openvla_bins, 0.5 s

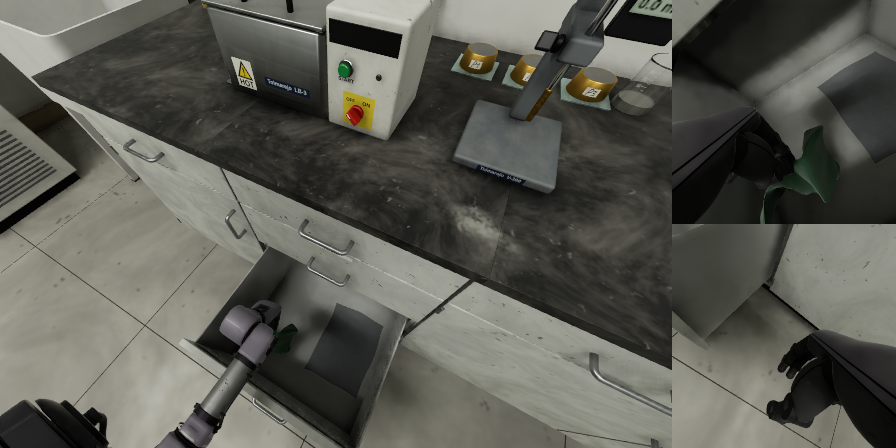R 223 627 564, -21 80 56, 43 -44 79, 41, tips 15 19 124, 23 75 125, 5 75 125, -11 40 66, -27 38 59. L -202 330 829, -10 75 65, -32 60 -73, 0, tips 14 -40 124, 21 -50 125, 5 -48 125, -12 -43 55, -28 -40 51. Base. Head 29 57. Camera 1170, 0 -54 -84

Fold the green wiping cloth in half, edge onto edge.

128 128 128 128 128 128 111 128 128 128 128 128 128 128 128 128 128 128 128 128 128 128 123 139 121 129 157 176 0 128 128 128 128 128 128 128 128 128 128 128 128 128 128 128 128 128 128 128 128
